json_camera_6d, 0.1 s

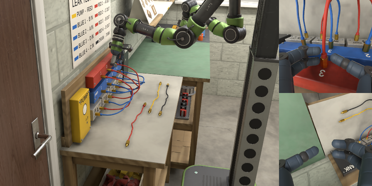R 251 -335 2085, -34 93 15, -29 5 -96, 25, tips 0 -22 130, 12 20 131, -12 20 130. L -123 -149 1733, -5 77 63, -32 59 -75, 18, tips 0 18 128, 12 -17 130, -12 -17 130. Base. Camera 1614, 2 -92 -40
{"right": {"position": [0.251, -0.335, 2.085], "rotation": [0.895, 0.372, -0.246, -0.285, 0.053, -0.957], "gripper": 0.025, "thumb": [0.000, -0.022, 0.130], "index": [0.012, 0.020, 0.131], "middle": [-0.012, 0.020, 0.130]}, "left": {"position": [-0.123, -0.149, 1.733], "rotation": [0.946, 0.240, -0.218, -0.320, 0.585, -0.745], "gripper": 0.018, "thumb": [0.000, 0.018, 0.128], "index": [0.012, -0.017, 0.130], "middle": [-0.012, -0.017, 0.130]}, "base": [0.000, 0.000, 0.000]}

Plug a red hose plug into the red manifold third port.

{"right": {"position": [0.226, -0.287, 2.086], "rotation": [0.778, 0.421, -0.466, -0.523, 0.024, -0.852], "gripper": 0.025, "thumb": [0.000, -0.022, 0.129], "index": [0.012, 0.021, 0.130], "middle": [-0.012, 0.021, 0.130]}, "left": {"position": [-0.103, -0.156, 1.718], "rotation": [0.949, 0.236, -0.211, -0.312, 0.586, -0.748], "gripper": 0.026, "thumb": [0.000, 0.022, 0.129], "index": [0.012, -0.021, 0.130], "middle": [-0.012, -0.021, 0.130]}, "base": [0.000, 0.000, 0.000]}
